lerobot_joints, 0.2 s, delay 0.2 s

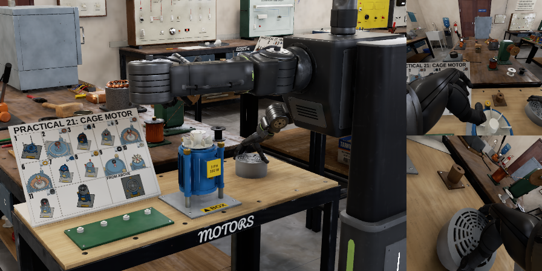R joints 56 39 -87 93 32 -47 53, 541 -116 807, 0 -1 -100, 94 35 0, 81, tips 12 -30 90, 18 99 98, 3 98 100, -11 96 99, -24 91 84. L joints 99 86 -103 136 55 -43 96, 460 227 1074, 19 -60 -78, -95 -30 0, 22, tips 14 -15 91, 13 -64 91, 5 -37 62, -9 -33 55, -18 -33 50. Torso joints 762. Base. Camera -845 1056 1412, 79 -55 -27, -57 -82 -1
{"right_j1.pos": 56.2, "right_j2.pos": 39.0, "right_j3.pos": -87.2, "right_j4.pos": 93.3, "right_j5.pos": 31.8, "right_j6.pos": -46.9, "right_j7.pos": 52.9, "right_grip.pos": 100, "right_thumb_x.pos": 12.3, "right_thumb_y.pos": -30.1, "right_thumb_z.pos": 89.8, "right_index_x.pos": 18.0, "right_index_y.pos": 99.0, "right_index_z.pos": 98.3, "right_middle_x.pos": 3.2, "right_middle_y.pos": 98.0, "right_middle_z.pos": 100.4, "right_ring_x.pos": -10.8, "right_ring_y.pos": 95.5, "right_ring_z.pos": 99.2, "right_little_x.pos": -23.7, "right_little_y.pos": 91.1, "right_little_z.pos": 83.6, "left_j1.pos": 99.2, "left_j2.pos": 86.3, "left_j3.pos": -103.5, "left_j4.pos": 136.1, "left_j5.pos": 54.9, "left_j6.pos": -43.0, "left_j7.pos": 96.2, "left_grip.pos": 28, "left_thumb_x.pos": 13.8, "left_thumb_y.pos": -15.0, "left_thumb_z.pos": 91.0, "left_index_x.pos": 13.5, "left_index_y.pos": -63.7, "left_index_z.pos": 91.1, "left_middle_x.pos": 5.2, "left_middle_y.pos": -36.5, "left_middle_z.pos": 62.0, "left_ring_x.pos": -8.8, "left_ring_y.pos": -33.2, "left_ring_z.pos": 55.2, "left_little_x.pos": -18.2, "left_little_y.pos": -33.1, "left_little_z.pos": 50.1, "t1.pos": 761.9, "forward.pos": 0.0, "left.pos": 0.0, "turn_left.pos": 0.0}

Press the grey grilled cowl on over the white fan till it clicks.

{"right_j1.pos": 51.1, "right_j2.pos": 47.3, "right_j3.pos": -86.4, "right_j4.pos": 106.1, "right_j5.pos": 24.7, "right_j6.pos": -49.5, "right_j7.pos": 58.1, "right_grip.pos": 100, "right_thumb_x.pos": 11.9, "right_thumb_y.pos": -27.5, "right_thumb_z.pos": 91.7, "right_index_x.pos": 17.1, "right_index_y.pos": 95.5, "right_index_z.pos": 99.7, "right_middle_x.pos": 3.4, "right_middle_y.pos": 96.0, "right_middle_z.pos": 100.7, "right_ring_x.pos": -10.3, "right_ring_y.pos": 93.5, "right_ring_z.pos": 100.0, "right_little_x.pos": -23.7, "right_little_y.pos": 91.1, "right_little_z.pos": 83.7, "left_j1.pos": 98.8, "left_j2.pos": 77.2, "left_j3.pos": -100.5, "left_j4.pos": 141.8, "left_j5.pos": 49.6, "left_j6.pos": -51.3, "left_j7.pos": 108.0, "left_grip.pos": 28, "left_thumb_x.pos": 13.8, "left_thumb_y.pos": -15.1, "left_thumb_z.pos": 91.0, "left_index_x.pos": 13.4, "left_index_y.pos": -63.7, "left_index_z.pos": 91.1, "left_middle_x.pos": 5.2, "left_middle_y.pos": -36.8, "left_middle_z.pos": 61.1, "left_ring_x.pos": -8.8, "left_ring_y.pos": -33.3, "left_ring_z.pos": 55.2, "left_little_x.pos": -17.4, "left_little_y.pos": -33.0, "left_little_z.pos": 49.5, "t1.pos": 761.7, "forward.pos": -0.1, "left.pos": 0.2, "turn_left.pos": 0.0}
